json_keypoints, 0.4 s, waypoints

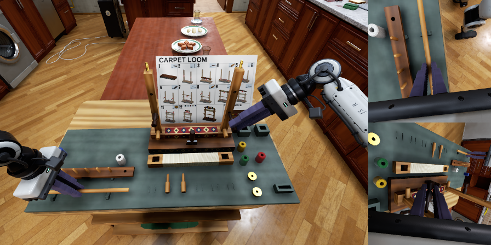R 507 -166 188, -4 70 -71, -1 71 71, 17. L 346 342 54, 1 -17 -99, -100 -3 -1, 11. Base. Head 0 49. Camera 148 0 612, 66 0 -75, 0 -100 0
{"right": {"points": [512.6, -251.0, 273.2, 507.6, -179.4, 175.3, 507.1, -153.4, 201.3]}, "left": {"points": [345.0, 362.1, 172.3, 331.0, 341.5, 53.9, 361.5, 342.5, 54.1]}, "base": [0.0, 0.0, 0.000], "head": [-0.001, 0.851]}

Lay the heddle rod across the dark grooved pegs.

{"right": {"points": [526.8, -250.6, 273.6, 522.2, -176.3, 178.4, 521.8, -156.0, 198.5]}, "left": {"points": [360.3, 294.2, 233.1, 353.7, 276.8, 114.1, 373.7, 277.5, 114.6]}}
